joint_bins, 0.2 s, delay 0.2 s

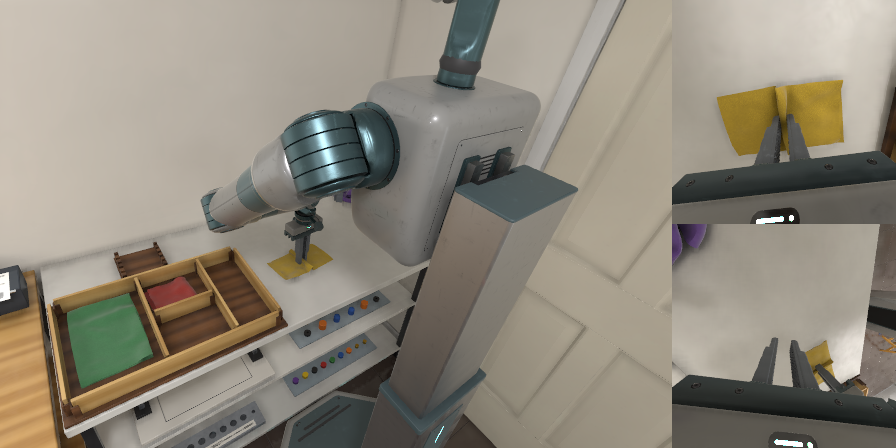R joints 58 35 -71 60 87 -88 -44, 630 -297 121, -29 24 -93, -85 38 36, 22. L joints 50 7 -91 78 52 -78 82, 503 -49 4, -1 1 -100, -10 100 1, 12. Torso joints 929. Base. Camera -319 550 855, 62 -56 -56, -60 -79 12

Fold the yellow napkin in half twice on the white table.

128 128 128 128 128 128 128 44 129 130 129 135 126 125 132 14 128 128 128 128
